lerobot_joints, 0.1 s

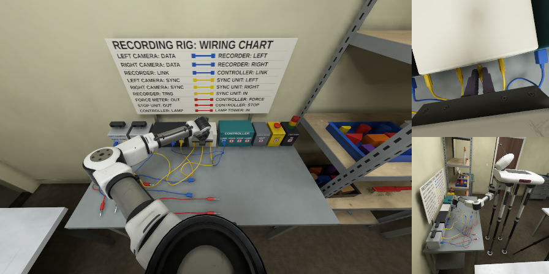R joints -57 87 100 109 -64 -69 -59, 791 20 67, 38 1 -93, 1 -100 0, 10. Torso joints 678. Base. Head 0 46. Camera 250 0 671, 70 0 -72, 0 -100 0
{"j1.pos": -56.8, "j2.pos": 86.6, "j3.pos": 100.2, "j4.pos": 109.0, "j5.pos": -64.5, "j6.pos": -69.2, "j7.pos": -58.5, "grip.pos": 9, "t1.pos": 677.6, "forward.pos": 0.0, "left.pos": 0.0, "turn_left.pos": 0.0, "pan.pos": 0.0, "tilt.pos": 45.7}

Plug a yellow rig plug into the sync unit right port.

{"j1.pos": -55.8, "j2.pos": 86.2, "j3.pos": 99.9, "j4.pos": 107.1, "j5.pos": -64.3, "j6.pos": -68.4, "j7.pos": -57.6, "grip.pos": 0, "t1.pos": 677.6, "forward.pos": -0.1, "left.pos": 0.0, "turn_left.pos": 0.0, "pan.pos": 0.1, "tilt.pos": 45.7}
